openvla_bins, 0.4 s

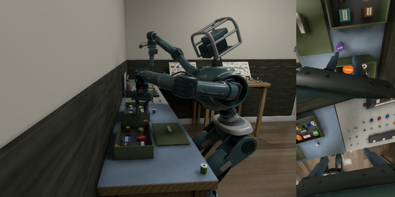R 27 -269 1325, 0 97 26, -7 -26 96, 110. L -33 76 946, 0 97 26, -96 -7 26, 41. Base. Camera 400, 0 -97 -26

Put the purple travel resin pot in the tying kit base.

128 128 128 128 128 128 255 141 142 120 127 144 132 96 128 128 128
